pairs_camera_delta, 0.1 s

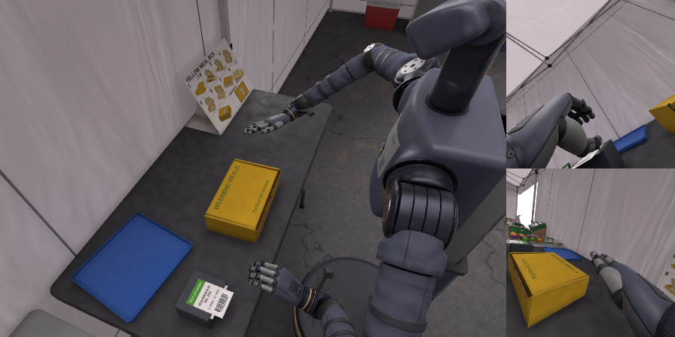R 59 -98 1287, -30 93 21, -88 -19 -43, 30, tips 56 104 74, 27 144 97, 5 153 102, -17 145 97, -40 123 85. L 10 295 914, -86 -1 51, 34 73 59, 34, tips 15 -23 124, 21 -71 125, 4 -71 125, -13 -72 122, -28 -74 109. Base. Camera 1759, -3 -68 -73

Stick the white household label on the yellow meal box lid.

R: position x=-6 y=+3 z=+1 rotation rx=+5.9 ry=-4.9 rz=-4.6 thumb thumb_x=+1 thumb_y=+0 thumb_z=+0 index index_x=+0 index_y=+0 index_z=+0 middle middle_x=+0 middle_y=+0 middle_z=+0 ring ring_x=+0 ring_y=+0 ring_z=+0 little little_x=+0 little_y=+0 little_z=+0 | L: position x=-10 y=+32 z=-11 rotation rx=+2.0 ry=-3.8 rz=+3.1 grip=-1 thumb thumb_x=+0 thumb_y=+0 thumb_z=+0 index index_x=+0 index_y=+0 index_z=+0 middle middle_x=+0 middle_y=-1 middle_z=+0 ring ring_x=+0 ring_y=-1 ring_z=+0 little little_x=+0 little_y=-1 little_z=+0 | base forward=+0 left=+0 turn_left=+0.0
